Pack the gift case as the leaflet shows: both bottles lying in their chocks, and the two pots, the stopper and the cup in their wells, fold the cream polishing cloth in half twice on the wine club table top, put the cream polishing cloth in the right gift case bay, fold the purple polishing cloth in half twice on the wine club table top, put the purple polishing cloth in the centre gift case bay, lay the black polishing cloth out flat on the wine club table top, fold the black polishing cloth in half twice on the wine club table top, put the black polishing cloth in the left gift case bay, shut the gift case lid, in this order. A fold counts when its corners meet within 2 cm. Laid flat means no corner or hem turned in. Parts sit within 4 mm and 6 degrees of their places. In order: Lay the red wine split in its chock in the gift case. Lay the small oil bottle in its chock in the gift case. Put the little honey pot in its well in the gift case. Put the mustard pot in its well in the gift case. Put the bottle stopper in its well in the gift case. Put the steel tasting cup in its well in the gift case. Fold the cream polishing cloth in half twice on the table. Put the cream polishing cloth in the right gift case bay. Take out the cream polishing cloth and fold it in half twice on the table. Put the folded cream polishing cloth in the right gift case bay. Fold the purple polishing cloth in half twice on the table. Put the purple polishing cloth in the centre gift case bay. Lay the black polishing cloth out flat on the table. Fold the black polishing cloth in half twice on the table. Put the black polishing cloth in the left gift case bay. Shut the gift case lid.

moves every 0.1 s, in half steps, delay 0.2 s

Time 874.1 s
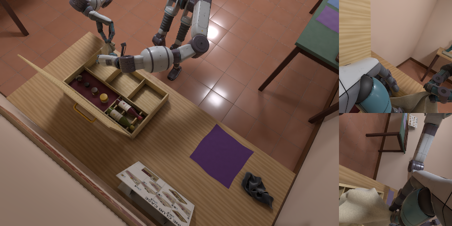C566 R426770485519558420597499523000t519549653i530566656m506559653e398799609 L425785466486567573597496523038t522470653i530413654m506411654e561764476

Lt500494499i500503499m500501499
Lt500499500i500501500m500502500
Lt500498500i500502500m500502500
Lt500501501i500499501m500500501
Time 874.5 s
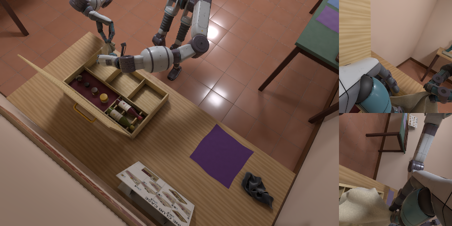C566 R425770485519558420597499523000t519549653i530566656m506559653e398799609 L425785466486567573597496523031t522466653i530416654m506414654e561764476

Lt500497500i500502500m500502500
Lt500496500i500505500m500505500
hold
Lt500498500i500501500m500501500
Lt500494498i500503499m500501499
